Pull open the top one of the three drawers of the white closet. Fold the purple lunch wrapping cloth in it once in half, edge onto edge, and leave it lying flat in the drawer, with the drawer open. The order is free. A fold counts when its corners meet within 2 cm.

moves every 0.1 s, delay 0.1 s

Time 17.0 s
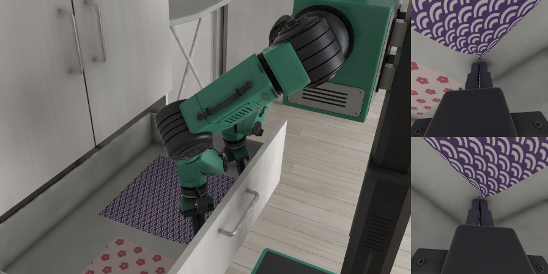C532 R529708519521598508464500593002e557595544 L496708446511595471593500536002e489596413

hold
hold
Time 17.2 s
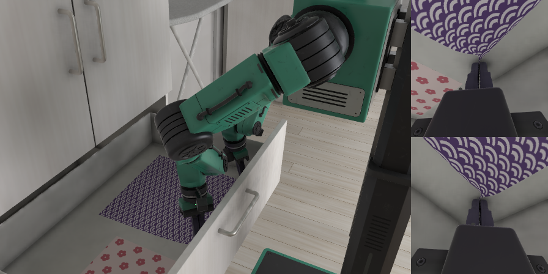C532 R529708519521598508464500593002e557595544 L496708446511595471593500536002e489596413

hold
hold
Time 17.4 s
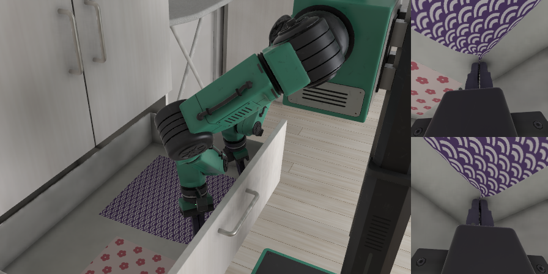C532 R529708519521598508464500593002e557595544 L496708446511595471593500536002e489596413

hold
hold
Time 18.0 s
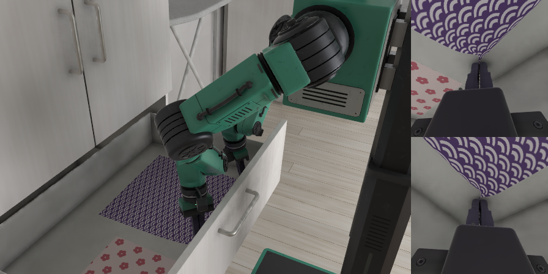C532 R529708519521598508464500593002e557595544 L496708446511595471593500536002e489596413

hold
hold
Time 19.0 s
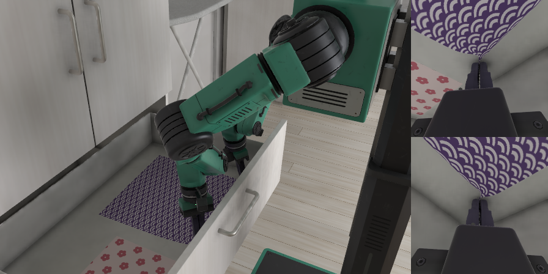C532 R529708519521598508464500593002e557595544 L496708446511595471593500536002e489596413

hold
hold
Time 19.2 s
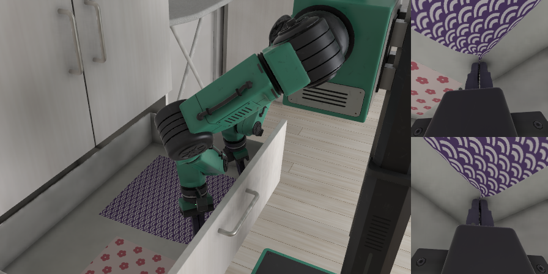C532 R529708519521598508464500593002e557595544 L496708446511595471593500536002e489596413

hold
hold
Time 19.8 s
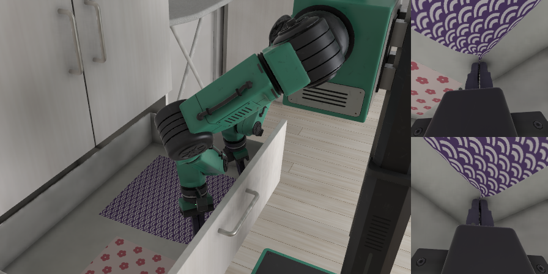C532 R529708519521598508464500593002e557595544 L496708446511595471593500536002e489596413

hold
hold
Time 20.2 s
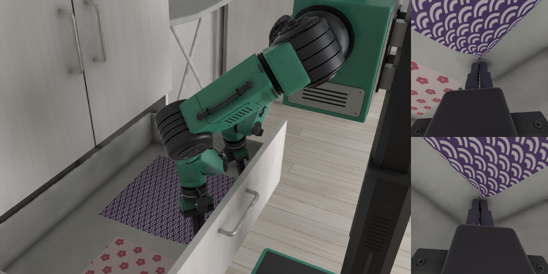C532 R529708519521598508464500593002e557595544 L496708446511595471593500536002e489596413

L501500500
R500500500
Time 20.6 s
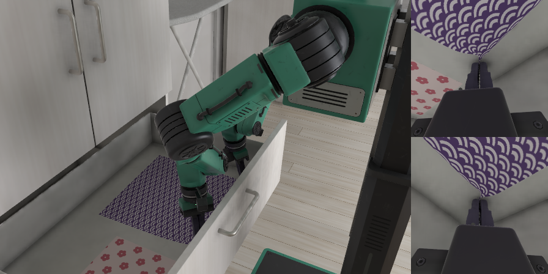C532 R529708519521597508464500593002e557595543 L496708446511595471593500536002e489596413

hold
hold
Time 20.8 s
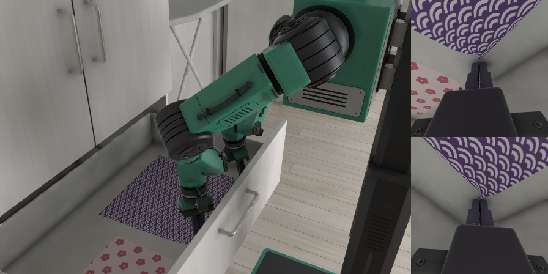C532 R529708519521598508464500593002e557595544 L496708446511595471593500536002e489596413

R501498500 L501498499
R501494500 L501494499
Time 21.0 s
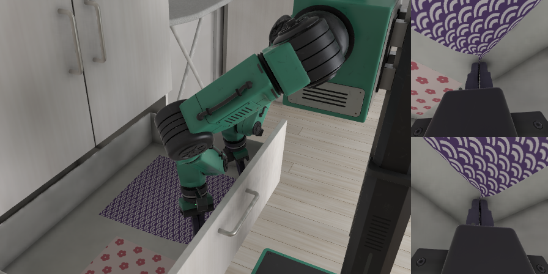C532 R529708519521597508464500593002e557595544 L496708445511595471593500536002e489596413

R501487499500500499500 L500487499e493491498
R501480498501501498500 L500480499499500500500
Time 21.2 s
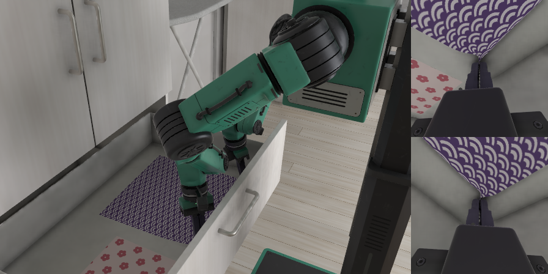C532 R529706519521597508464500593002e558593545 L496706445511595471593500536002e488594412

R502473498502501496500 L501473499497501499500
R503467498502501493500 L501467498495501498500
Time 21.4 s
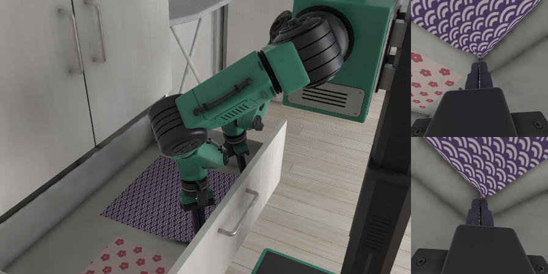C532 R529700519524597509465500594002e558591547 L496700445511595470594500535002e486591410

R504462498503501491500 L501462497494502498500
R504459497503502491500e491483505 L501460497493502498500
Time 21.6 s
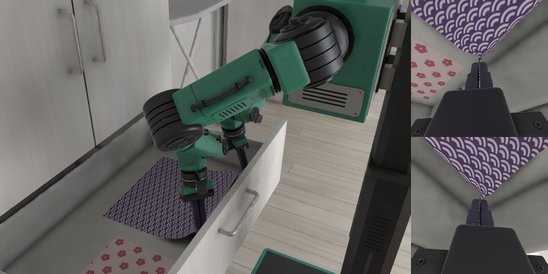C532 R530692518530595511466500594002e557588548 L496692445512593466594500534002e484587409

R505457497503502491500e491481505 L501458497493501497500
R505456498503501491500 L502455497494501497500
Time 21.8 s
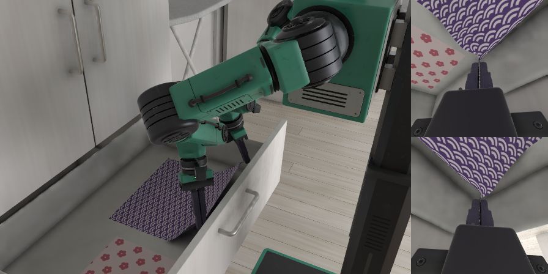C532 R531683518535593512467500594002e555583550 L497683444513591461594500533002e482583408

R504453498502501493500 L502452498495501498500
R503449497502501495500 L501450498496501499500e493477495
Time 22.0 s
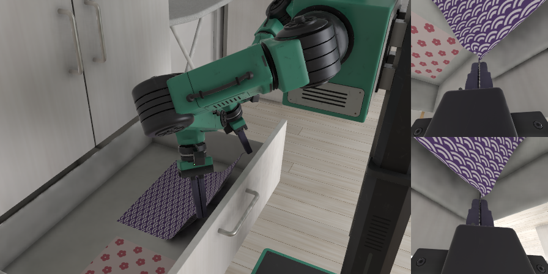C532 R531673517540591513468500595002e555579552 L497673444514590459595500532002e481579406

R503447497501501496500 L501448498497501499500e493473494
R503447497 L501446498497500499500
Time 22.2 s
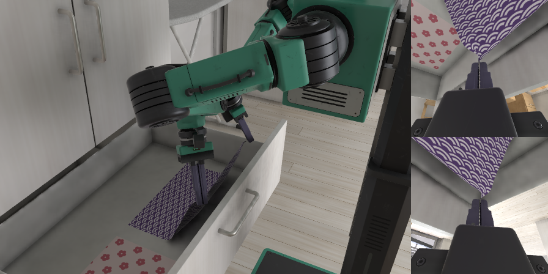C532 R532661517542590514468500595002e556575554 L497662444514589457595500532002e479573404

R503446497501500497500 L501446499
R503446497501500497500 L502446498497500499500
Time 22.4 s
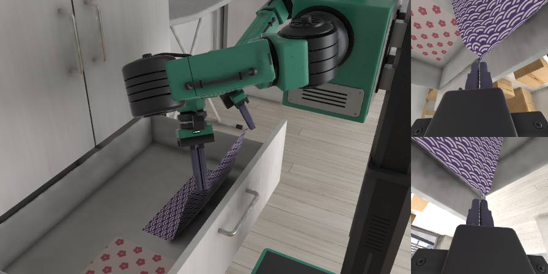C532 R532650516543589514468500595002e557570556 L497650444515589456595500532002e478568402

R502446496501501497500e499476503 L502446498
R502447497501501497500e498473502 L501447498498500499500
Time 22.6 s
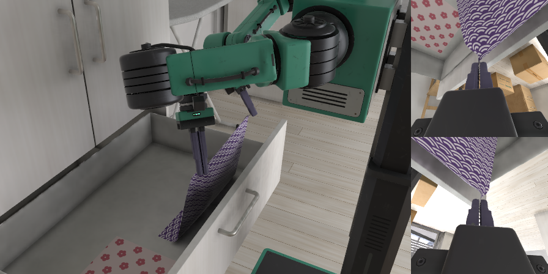C532 R533638516544588515469500595002e558565557 L497638443515588455595500532002e478563400

R502452497e497470500 L501452499498500499500e501488498
R503459497500500497500 L501458499
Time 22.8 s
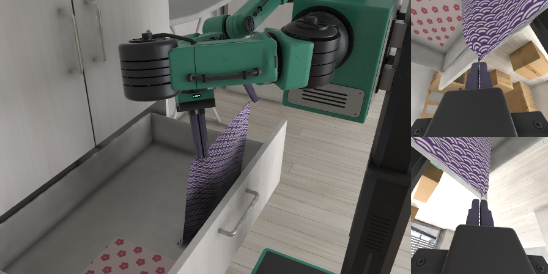C532 R533628515545588515469500595002e558558557 L497628443515588454595500531002e479559398

R502470498e496475496 L501470499498500499500e500474503
R502482498e497480497 L501482499e501473505
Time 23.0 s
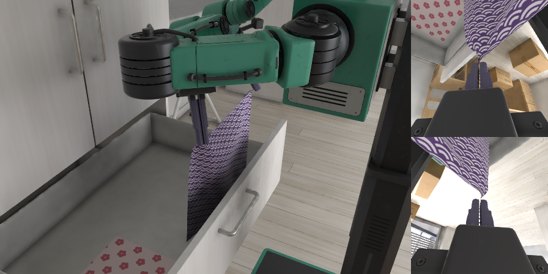C532 R533621514547587515468500595002e557553556 L497621443515587453595500531002e479554398

R501491499e497490497 L501491500
hold
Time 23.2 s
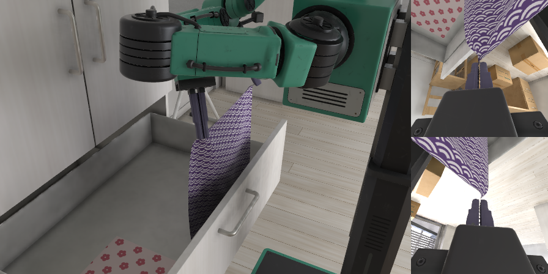C532 R533619514547587515469500595002e557551556 L497619443516587453595500531002e479551399

R501499500
hold
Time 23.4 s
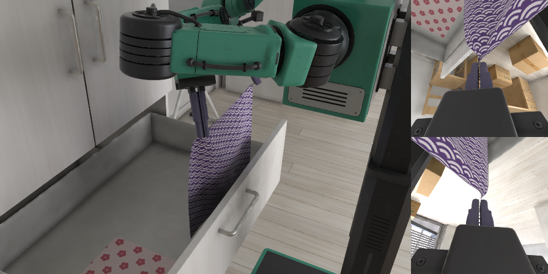C532 R533619514547587515469500595002e557550556 L497619443516587453595500531002e479551399

L501499500
hold
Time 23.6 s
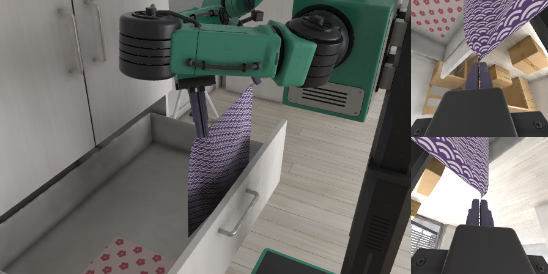C532 R533619514547587515469500595002e557550556 L497619443516587453595500531002e479551399

hold
hold
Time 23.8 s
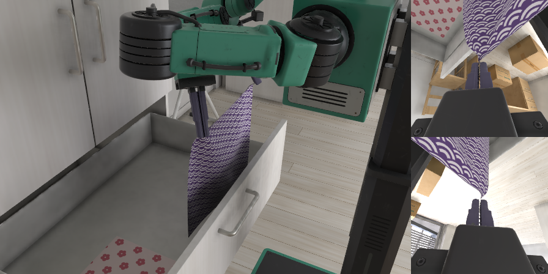C532 R534619514547587515469501595002e557550556 L497619443516587453595500531002e479551399

hold
hold
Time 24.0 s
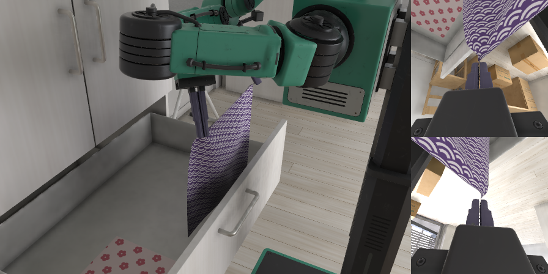C532 R533619514547587515469501595002e557550556 L497619443516587453595500531002e479551399

hold
hold
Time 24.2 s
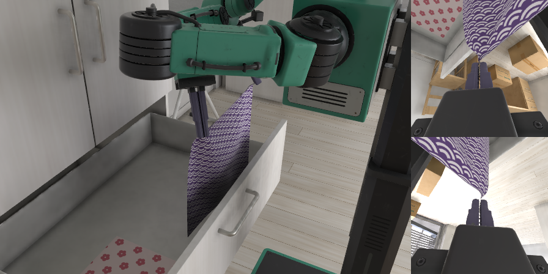C532 R533619514547587515469501595002e557550556 L497619443516587453595500531002e479551399

hold
hold
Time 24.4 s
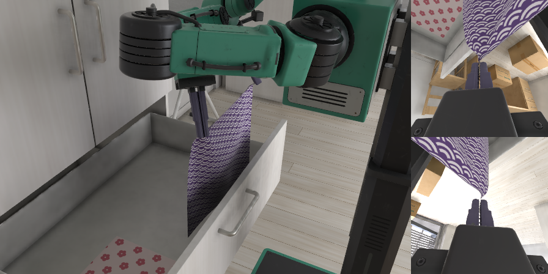C532 R533619514547587515469501595002e557550556 L497619443516587453595500531002e479551399

hold
hold
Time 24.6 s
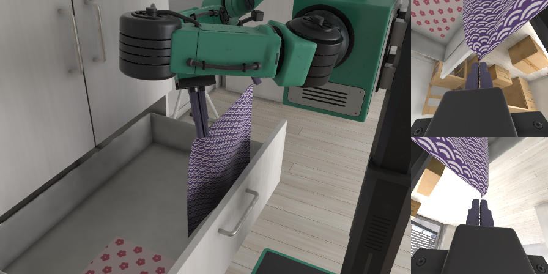C532 R533619514547587515469501595002e557550556 L497619443516587453595500531002e479551399

R497501501 L497501501
R492503504501500501500 L492503504501501501500
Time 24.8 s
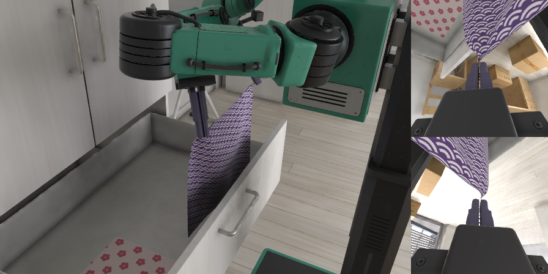C532 R533619515547587515469501595002e557551556 L497619443516587453595500531002e479551399

R485506508501500502500 L485506507502501501500
R479509511500500503500 L479509511503500502500
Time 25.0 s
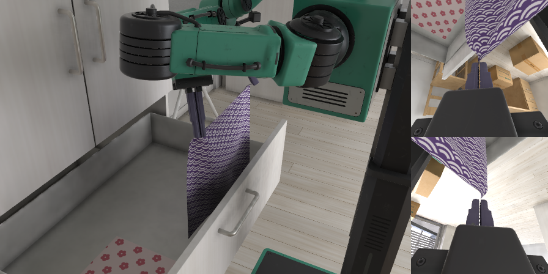C532 R530620516546587516469499595002e556551556 L493620445515587454595500531002e479552400

R474512514500500504500 L474512514503500503500
R471515516500500505500 L471514516504501504500
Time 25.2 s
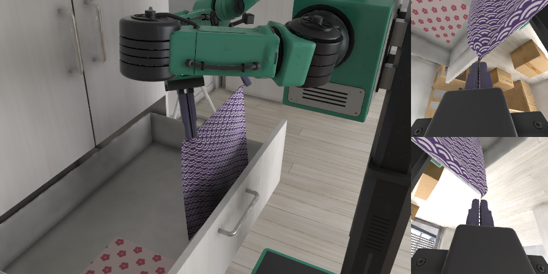C532 R524623519544588515469499595002e555553555 L488623448514588455595501531002e478553402

R470517516500499506500 L470517516505501504500
R471519515501499507500 L470519515505501504500
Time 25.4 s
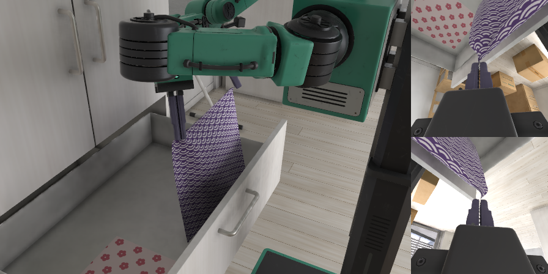C532 R517627523541590515468498595002e553555554 L481627451511590458595502531002e478555404

R472522514501499508500 L472522514506501505500
R474525513500499508500 L475525513506501505500
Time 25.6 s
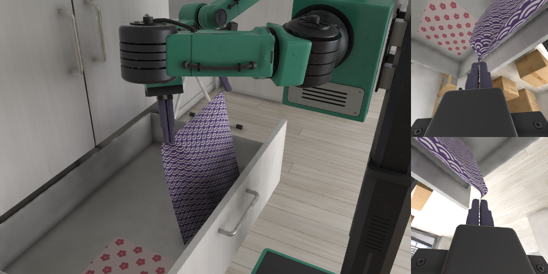C532 R511632526536592516468496595002e551557553 L475631454508592461595504530002e477557405

R478529512500499508500e495509496 L478529512507501505500e499509508
R480532511501499509500 L480532511507501506500
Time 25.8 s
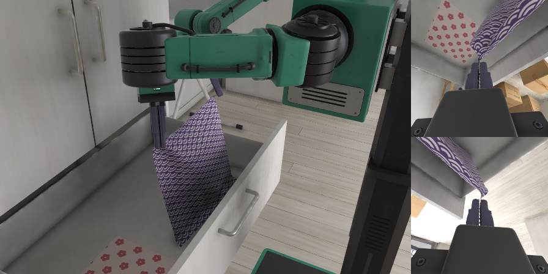C532 R506638529531594516468495595002e550559553 L470638457505594465595506530002e477559407

R480533510501499509500 L480534511507501506500
R480534510500500509500 L481535511507501506500
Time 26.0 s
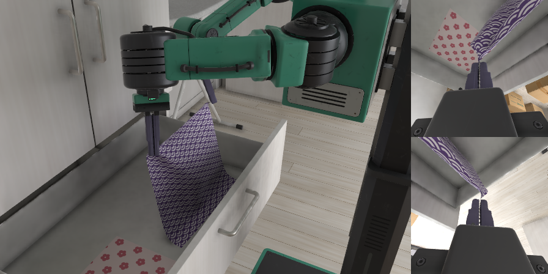C532 R501645531526595517468492594002e549562552 L465645459501595469595508530002e477562408

R481535510500499509500 L481535510508501505500
R483534509500499509500 L483534509508501505500
